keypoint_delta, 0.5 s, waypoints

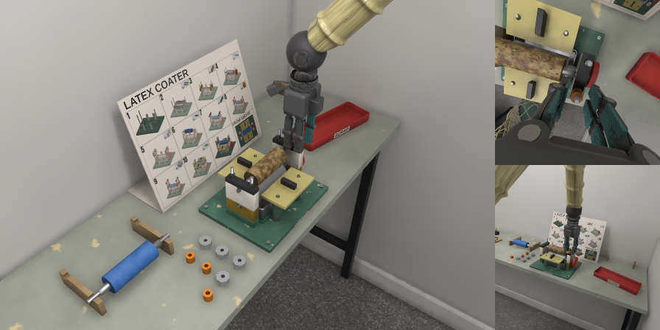R 125 638 880, 0 100 0, 60 0 80, 34. Base. Camera 792, 0 63 77, 100 0 0

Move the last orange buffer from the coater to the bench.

R500500499520500527479500473 B500500500
